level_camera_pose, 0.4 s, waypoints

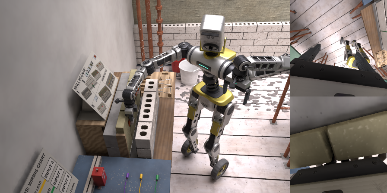R -183 1209 1154, -1 100 0, 11 0 99, 13. L 393 911 984, 0 100 0, -66 0 76, 110. Base. Camera 1470, -5 66 75, 100 8 0
R454802538499600500511500599013 L598728496500600500434500576110 B500500500

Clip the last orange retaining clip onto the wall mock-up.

R454804539498600500512500599000
